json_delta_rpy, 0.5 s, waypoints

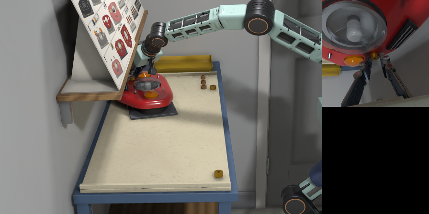R 784 -221 105, 44 -55 -71, 78 63 -1, 24. Base. Camera 524 1719 809, 7 -91 -40, -100 -6 -5

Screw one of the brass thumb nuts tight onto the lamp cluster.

{"arm": {"position": {"x": 0.3, "y": 0.9, "z": -1.0}, "rotation": {"roll": 0.1, "pitch": -0.1, "yaw": -0.7}, "grip": 0.28}, "base": {"forward": 0.0, "left": 0.1, "turn_left": 0.0}}
